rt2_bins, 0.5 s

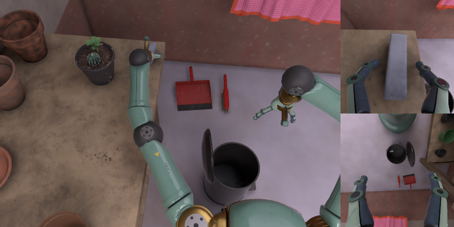R 356 -20 1029, 0 0 -100, 0 100 0, 83, tips 0 -50 96, 0 49 97. L 668 372 897, 74 -6 -67, -7 -100 0, 53, tips 0 32 97, 0 -32 97. Camera -52 211 1716, 50 6 -86, 11 -99 -1

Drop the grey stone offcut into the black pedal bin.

0 128 128 128 128 128 128 0 128 128 128 128 128 128 128 128 128 128 128 128 130 128 127 128 128 134 128
